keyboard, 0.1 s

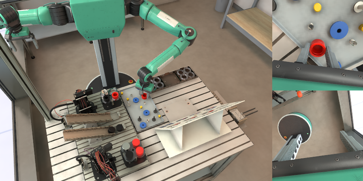R -644 757 922, -1 100 1, -98 -1 -21, 110. L 41 1098 828, 1 100 0, -90 0 44, 39. Base. Camera 1926, -1 78 62, 100 1 0

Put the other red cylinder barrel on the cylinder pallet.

L> a1 r6 x11
